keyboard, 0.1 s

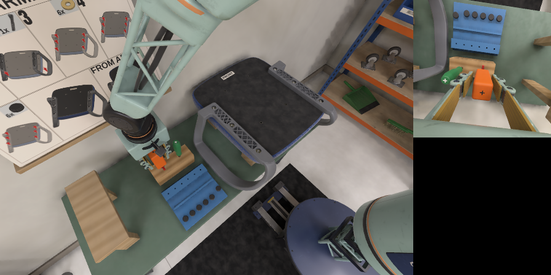R -194 674 298, -5 100 7, -79 0 -62, 58. Base. Camera 841, -1 87 50, 100 1 0

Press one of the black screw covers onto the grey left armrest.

> d3 r1 s4
